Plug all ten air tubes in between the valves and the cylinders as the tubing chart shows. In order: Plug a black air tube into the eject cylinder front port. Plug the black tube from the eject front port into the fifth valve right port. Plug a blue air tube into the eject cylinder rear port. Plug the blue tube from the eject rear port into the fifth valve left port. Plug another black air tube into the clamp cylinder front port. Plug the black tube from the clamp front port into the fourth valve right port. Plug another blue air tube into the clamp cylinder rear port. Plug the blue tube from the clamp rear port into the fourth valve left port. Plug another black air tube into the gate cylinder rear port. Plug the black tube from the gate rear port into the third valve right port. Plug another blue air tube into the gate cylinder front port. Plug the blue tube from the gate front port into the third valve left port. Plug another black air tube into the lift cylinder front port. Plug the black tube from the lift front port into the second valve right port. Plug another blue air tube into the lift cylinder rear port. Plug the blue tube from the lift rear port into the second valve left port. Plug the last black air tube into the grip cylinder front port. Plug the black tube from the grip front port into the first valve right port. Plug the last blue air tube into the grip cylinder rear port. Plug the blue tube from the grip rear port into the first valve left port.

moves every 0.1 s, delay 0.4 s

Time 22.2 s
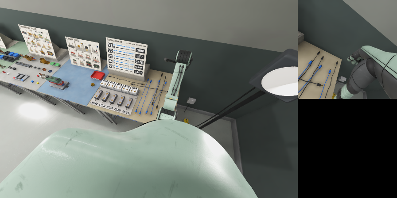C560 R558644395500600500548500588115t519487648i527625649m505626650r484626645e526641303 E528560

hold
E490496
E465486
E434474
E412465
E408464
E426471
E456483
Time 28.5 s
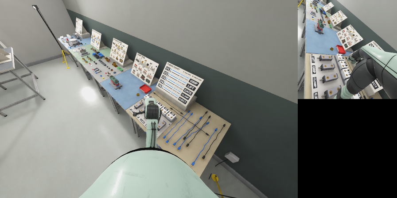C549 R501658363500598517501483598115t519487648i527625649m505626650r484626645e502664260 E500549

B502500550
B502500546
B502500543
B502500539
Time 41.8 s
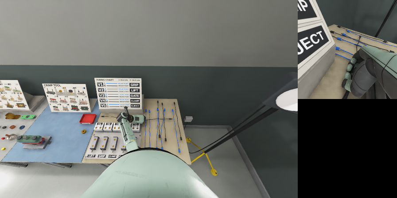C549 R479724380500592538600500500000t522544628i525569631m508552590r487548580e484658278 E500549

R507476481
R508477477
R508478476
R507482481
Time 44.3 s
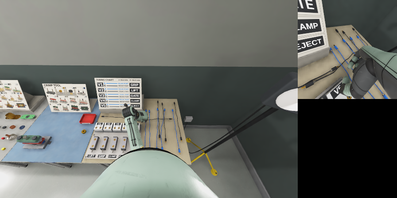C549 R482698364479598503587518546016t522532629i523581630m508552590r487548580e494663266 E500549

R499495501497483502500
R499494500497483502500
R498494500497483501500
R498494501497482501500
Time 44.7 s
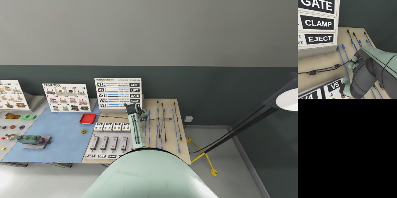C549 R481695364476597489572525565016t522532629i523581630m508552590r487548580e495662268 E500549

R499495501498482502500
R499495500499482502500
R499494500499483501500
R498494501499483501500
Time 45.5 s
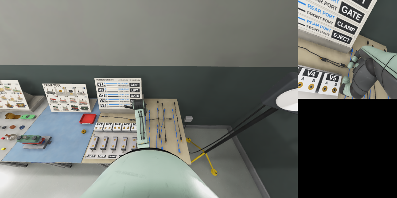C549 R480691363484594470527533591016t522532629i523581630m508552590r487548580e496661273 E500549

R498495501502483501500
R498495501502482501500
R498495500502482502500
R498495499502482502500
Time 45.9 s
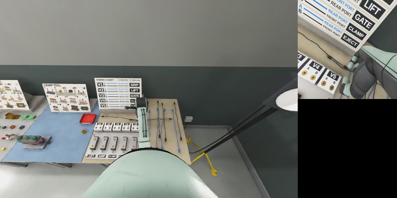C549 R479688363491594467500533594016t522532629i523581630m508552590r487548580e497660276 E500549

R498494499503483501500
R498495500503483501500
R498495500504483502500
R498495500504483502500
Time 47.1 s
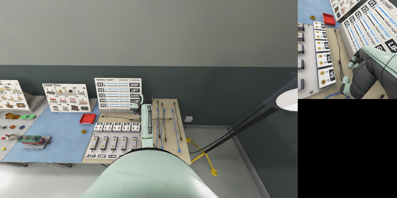C549 R477682364509598484429517568016t522532629i523581630m508552590r487548580e500659280 E500549

R498496500506486502500
R499496499505488501500
R499497499504491501500
R499499500503495501500
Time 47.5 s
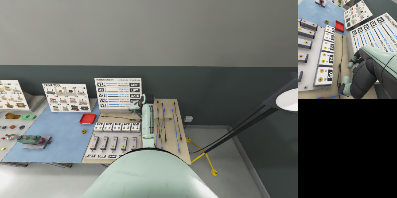C549 R476680364509599496413510549016t522532629i523581630m508552590r487548580e501659280 E500549

hold
hold
hold
B504500499
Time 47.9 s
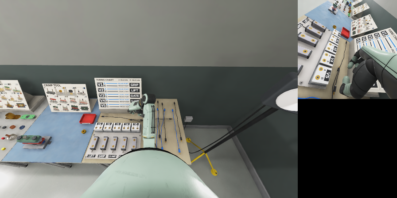C549 R476678365507600506405505532016t522532629i523581630m508552590r487548580e501659280 E500549

B515500499
B527500500
R500502504 B534500500
B531500500
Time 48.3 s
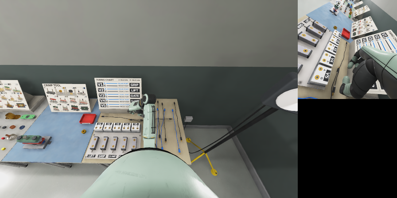C549 R476678365507599508405504531016t522532629i523581630m508552590r487548580e501659280 E500549

B519500500
hold
hold
hold
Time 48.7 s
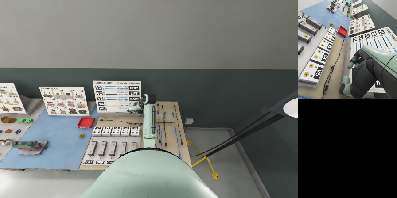C549 R476678364507599507405504531016t522532629i523581630m508552590r487548580e501659277 E500549

hold
hold
hold
hold
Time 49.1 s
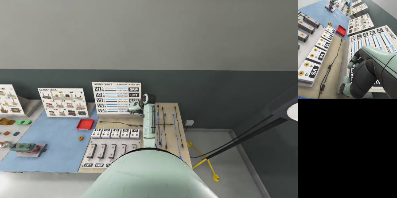C548 R475677365507599508405504531016t522532629i523581630m508552590r487548580e501659282 E500549

hold
hold
hold
R500502501500498500500
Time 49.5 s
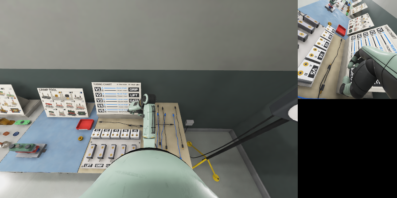C549 R476678365507600507405504531016t522532629i523581630m508552590r487548580e501659280 E500549

R500504500500496499500
R499509500500492498500
R499513500500489497500
R499516500500486497500
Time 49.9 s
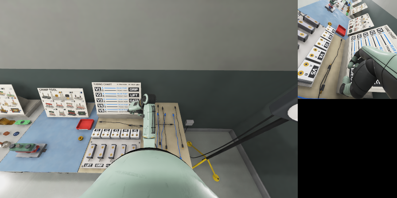C549 R475678365507600507405504531016t522532629i523581630m508552590r487548580e501659280 E500549

R499518501500484497500
R499519501500483497500
R500519500500483498500
R500519499500483499500
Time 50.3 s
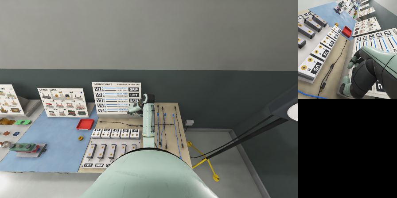C549 R475683365509599509402507517016t522532629i523581630m508552590r487548580e501658281 E500549

R499519500499484499500
R499519500498484500500
R499519500498483501500
R499519500497483501500
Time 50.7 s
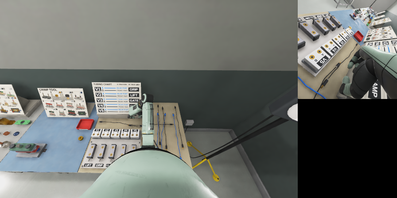C549 R475691365510599511401511491016t522532629i523581630m508552590r487548580e500657285 E500549

R499519500496484501500
R500519501496486502500
R500519500495487503500
R500519500495490503500
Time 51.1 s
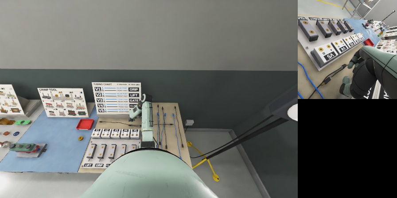C549 R474700365507599510407510465016t522532629i523581630m508552590r487548580e500655289 E500549

R500518500495493502500
R500514500497496501500
R500509500
R500504500500500500500
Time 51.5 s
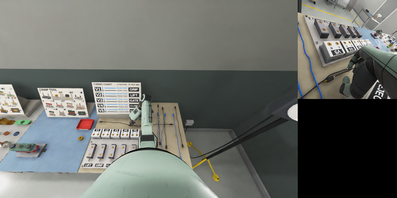C549 R474709365501600504416503445016t522532629i523581630m508552590r487548580e499650297 E500549

hold
hold
hold
R502505498
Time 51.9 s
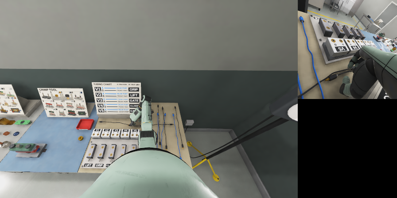C549 R474715365500600500419500441016t522532629i523581630m508552590r487548580e499647302 E500549

R503510497
R504514497
R503514498
R502512498501500500500
R500509499
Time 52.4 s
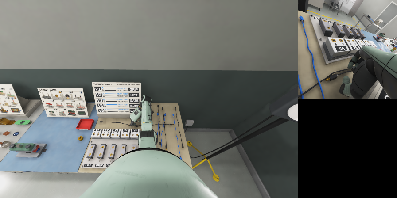C549 R474715364500600500419500441016t522532629i523581630m508552590r487548580e499647302 E500549

R500506500
R500504500
hold
R500501500
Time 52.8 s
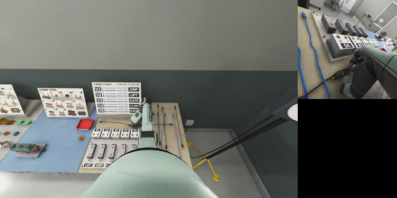C549 R476721363500600500419500441016t522532629i523581630m508552590r487548580e499647301 E500549

hold
hold
Rt500502500i500499500
Rt500505500i500495500
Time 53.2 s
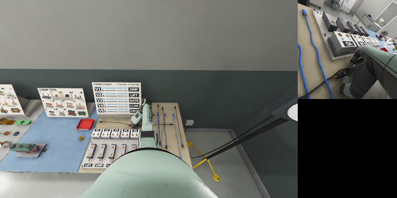C549 R476723363500600500419500441016t522532629i523581630m508552590r487548580e499647302 E500549

hold
hold
Ri500495500
Rt500501500
Rt500501500i500495500
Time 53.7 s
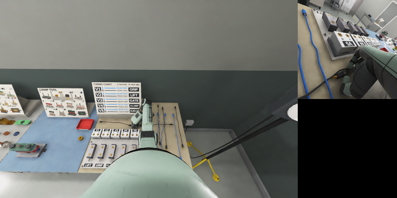C549 R476723363500600501419500441014t522533629i523580630m508552590r487548580e499647302 E500549

Rt500502500i500495500
Rt500503500
Rt500503500i500495500
Rt500504500i500495500
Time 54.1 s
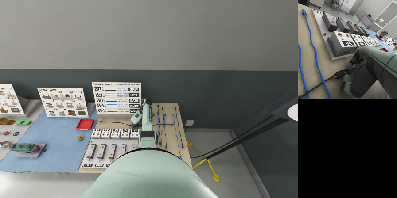C549 R476723363500600501419500441007t522537629i524574630m508552590r487548580e499647302 E500549

Rt500504500
Rt500504500i500495500
Rt500504500i500495500
Rt500504500
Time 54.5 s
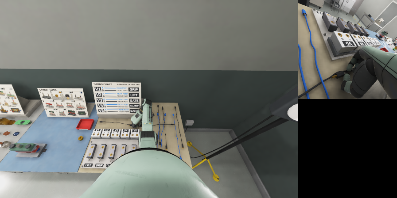C549 R476723363500600501419500441003t522539629i524570631m508552590r487548580e499647302 E500549

Rt500505500i501495499
Rt500505499i500499499
Rt500501499
Rt501510494i502490494m500500498r500500498
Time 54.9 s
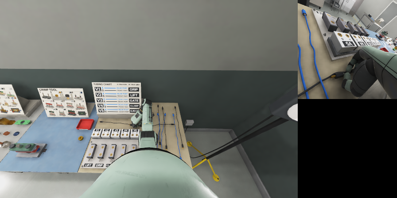C549 R476723363500600501419500441000t522544629i525565631m508552590r487548580e499647302 E500549

Rt503518489i504483489m500499496r500500496
Rt504524485i505477485
Ri505479485m500500496r500500496
Rm500500496r500500497
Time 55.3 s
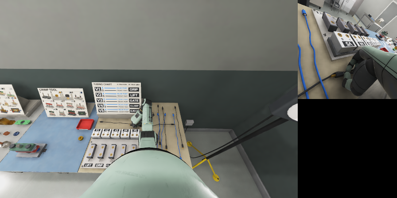C549 R476723363500600501419500441000t522546630i525565631m508552590r487548580e499647302 E500549

Ri505479485m500500496r500500497
Rm500500496r500500497
Rm500500496r500501497
Rm500500496r500501497
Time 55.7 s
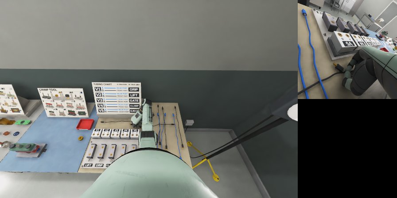C549 R476723363500600501419500441000t523547629i525562631m508552586r487548576e499647302 E500549

Rm500500496r500501497
R500497500m500501497r500501497
R499493500
R498489500t503523485m500502499r500502498
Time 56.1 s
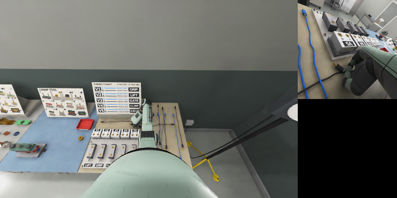C549 R476723363500600501419500441000t523547629i525562631m508552580r487549572e499647302 E500549

R498485500
R498485500
R499489500i505479484
R499494500499500500500
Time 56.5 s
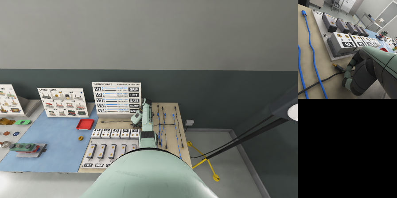C549 R475722363500600501419500441000t523547629i525562631m508553576r487550568e499647301 E500549

hold
hold
hold
hold
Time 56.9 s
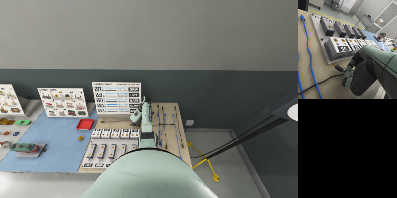C549 R475716364500600501419500441000t523547629i525562631m508554576r487552567e499648300 E500549

R501499500
R501498500
R500497500502500500500
R500495500503501499500
R500493500505501499500
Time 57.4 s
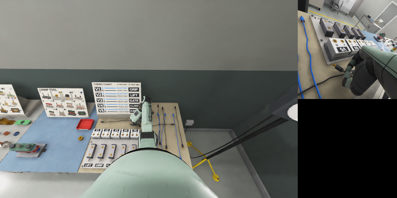C549 R474715363500600500419500441000t523547629i525562631m508554576r487552567e499648301 E500549

R500491500506501499500
R501489499507502498500
R502487499509502497500
R502484499510503497500
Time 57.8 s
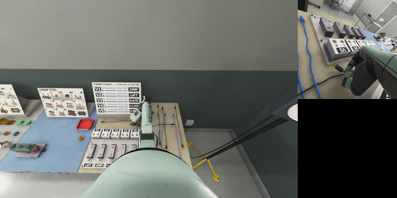C549 R475714364501600503419502442000t523547629i525562631m508554576r487552567e499649299 E500549

R502481499510504496500
R502478498510505496500
R503475498511506496500
R503473498512507495500
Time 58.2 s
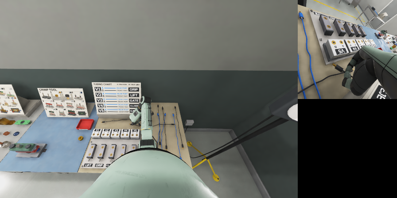C549 R475708364504599516417512445000t523547629i525562631m508554576r487552567e499653291 E500549

R503471498512508496500
R504468498512509496500
R504467498512510496500
R503466497512510497500
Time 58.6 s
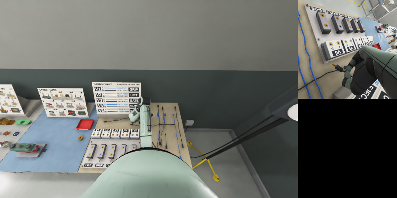C549 R477697364512594532414526456000t523547629i525562631m508554576r487552567e499658282 E500549

R502464497513510498500
R500463497513511499500
R496463497512511499500
R492464496511510500500
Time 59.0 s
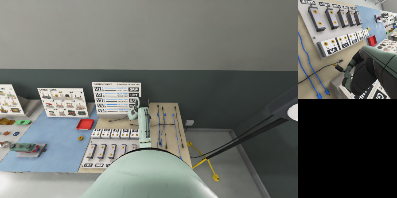C549 R479683363523586546411538475000t523547629i525562631m508554576r487552567e498661275 E500549

R488465497511510501500
R484467497511509502500
R480469496510508504500
R478469497509508505500
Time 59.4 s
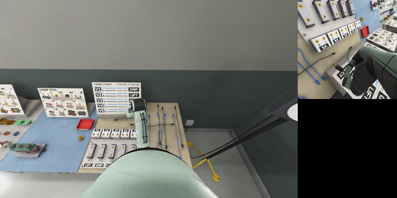C549 R479665362533575557409542497000t523547629i525562631m508554576r487552567e497662270 E500549

R477469498509507505500
R477470498509507506500
R478471499509507507500
R480473500508507507500
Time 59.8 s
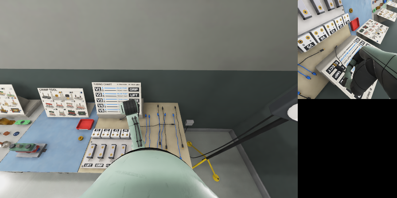C549 R471650361538567563408537516000t523547629i525562631m508554576r487552567e493662269 E500549

R483476501506508507500
R487479503505509507500
R492483505505509507500
R498486506504510507500
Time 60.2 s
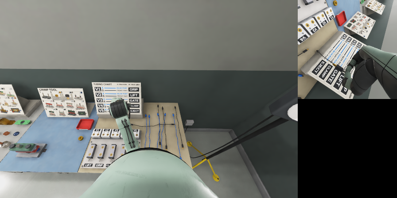C549 R461637361540562568408525531000t523547629i525562631m508554576r487552567e488661272 E500549

R503487508504511506500t504524484
R507489509503510505500
R510491509503510505500
R512493509502510504500
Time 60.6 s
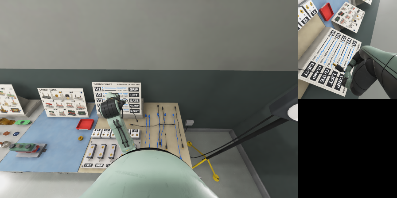C549 R457628362542562566412512545000t523547629i525562631m508554576r487552567e483659275 E500549

R512496509502509503500
R512499509501508502500
R511501508500507501500
R509502507500506501500
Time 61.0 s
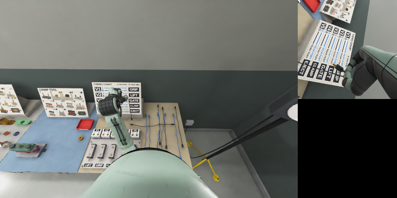C549 R460624366548563562420502560000t522547629i525562631m508554576r487552567e481657278 E500549

R507503506500505501500
R505502504500503500500
R503501503500502500500
hold
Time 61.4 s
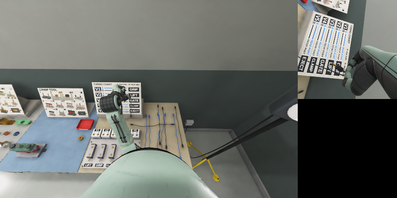C549 R466623369553564556427500569000t522547629i525562631m508554576r487552567e481657280 E500549

hold
hold
hold
hold
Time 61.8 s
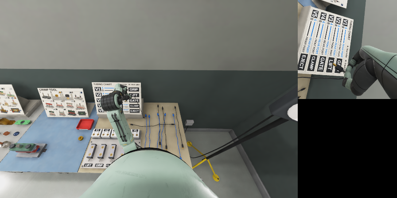C549 R468624371555564553431499572000t522547629i525562631m508554576r487552567e481656280 E500549

hold
hold
R500502496
R499504492500501501500
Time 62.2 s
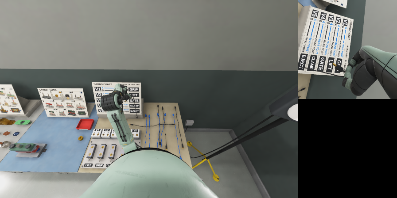C549 R468624371555564553431499572000t522547629i525562631m508554576r487552567e481656280 E500549

R497509485499503502500
R495513478499504503500
R493517472499505504500
R492520468499506504500
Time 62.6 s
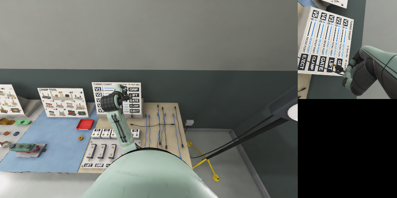C549 R468625370555564553431499572000t522547629i525562631m508554576r487552567e481657280 E500549

R492521465499506503500
R493522462499505503500
R493525461498504502500
R493527461498504501500
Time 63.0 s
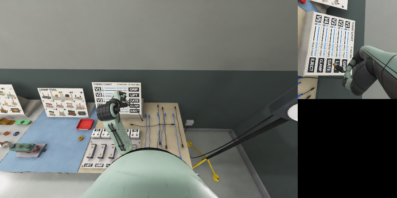C549 R465632359555568549436496577000t522547629i525562631m508554576r487552567e482660271 E500549

R493530463498504500500
R493532465498504498500
R494535467498503495500
R495538470498502494500
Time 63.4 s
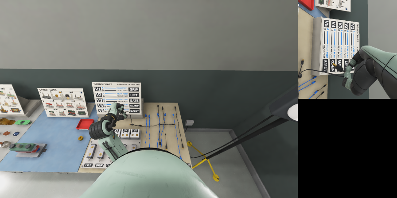C549 R461642342555571544442495581000t522547630i525562631m508554576r487552567e488664256 E500549

R494540472500502493500
R494540473501501491500
R493539472502499491500
R493536471504496491500
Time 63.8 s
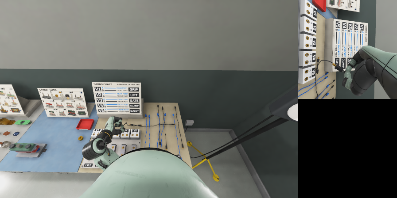C549 R459657327561569540446499584000t522547630i525562630m508554576r487552567e499666244 E500549

R492533469506493491500
R491531469507491493500
R492529472507491494500
R494527477506491495500
